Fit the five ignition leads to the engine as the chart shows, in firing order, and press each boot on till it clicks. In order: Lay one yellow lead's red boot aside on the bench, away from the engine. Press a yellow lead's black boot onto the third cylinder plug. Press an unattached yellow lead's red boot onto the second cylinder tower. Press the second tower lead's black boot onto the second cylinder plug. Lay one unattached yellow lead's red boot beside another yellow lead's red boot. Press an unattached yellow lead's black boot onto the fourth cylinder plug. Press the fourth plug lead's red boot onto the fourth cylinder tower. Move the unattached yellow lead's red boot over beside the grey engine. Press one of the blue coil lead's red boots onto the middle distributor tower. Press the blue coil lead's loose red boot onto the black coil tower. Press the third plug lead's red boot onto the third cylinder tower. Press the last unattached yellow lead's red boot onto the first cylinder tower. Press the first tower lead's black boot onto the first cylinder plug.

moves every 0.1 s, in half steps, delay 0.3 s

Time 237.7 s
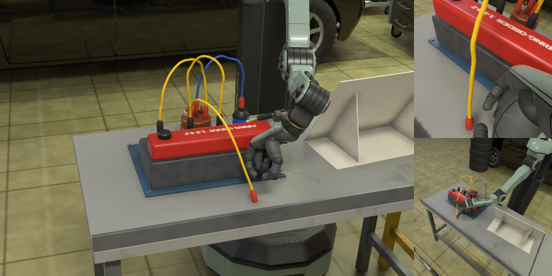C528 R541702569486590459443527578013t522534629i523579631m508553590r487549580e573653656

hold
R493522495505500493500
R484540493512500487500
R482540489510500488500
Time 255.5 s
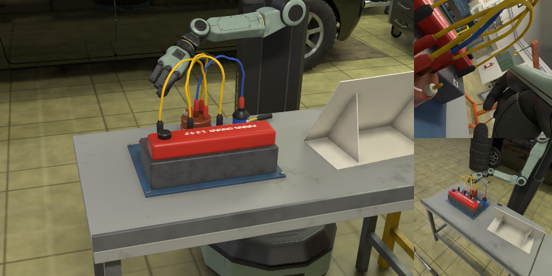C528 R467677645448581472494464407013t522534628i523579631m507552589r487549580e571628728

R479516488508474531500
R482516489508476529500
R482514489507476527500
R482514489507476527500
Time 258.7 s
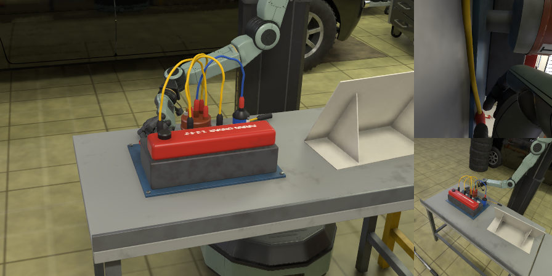C528 R455712638431554452550489414013t522534628i523579631m507552589r487549580e551647720

hold
R498502500
R496504501t500501501i500498500
R496502501t500505500i500495500
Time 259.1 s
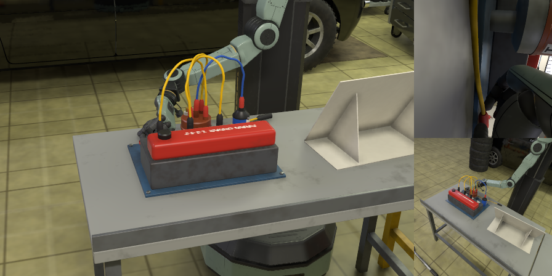C528 R455713638430554452550489414013t522534628i523579631m507552589r487549580e550647720

hold
Ri501495500
Rt500498500i501494500
hold
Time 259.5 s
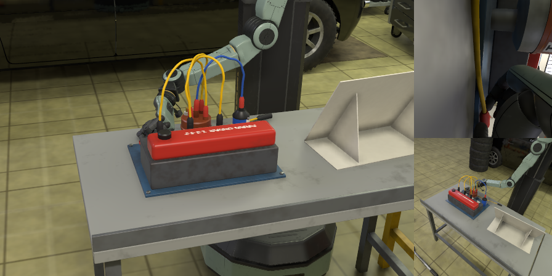C528 R454713638431554452550489414010t522536629i523577631m507552589r487549580e549646720

Ri501494500
Ri501494499
Ri501494499
Ri501494499
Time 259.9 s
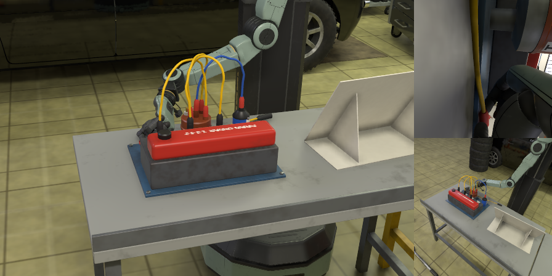C528 R454713638431554452550489414009t522535629i524573632m507552589r487549580e549646720

Ri501494499
Ri501494499
R500506502i501494499
Rt500503499i500496498
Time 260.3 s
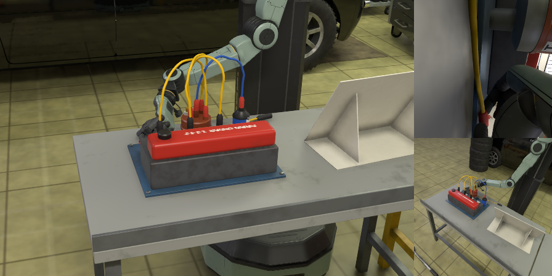C528 R454712638431554452550489414007t522534629i524569631m507552589r487549580e549646720

Rt500508497i501492495m500500497r500500497
Rt501513495i502488493m501500496r500500496
Rt501512495i502487493
Rt501513495i503486493m500500496r500500497
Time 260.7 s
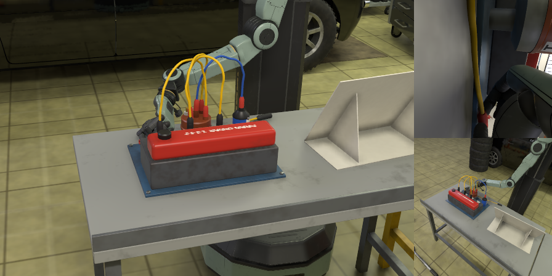C528 R454712638431554452550489414005t522535629i524567631m507552589r487549580e549646720

R502504500m500500496r500500497
Ri503486492m500500496r500500497
R500504500m500500496r500500497
Rm500500496r500501497
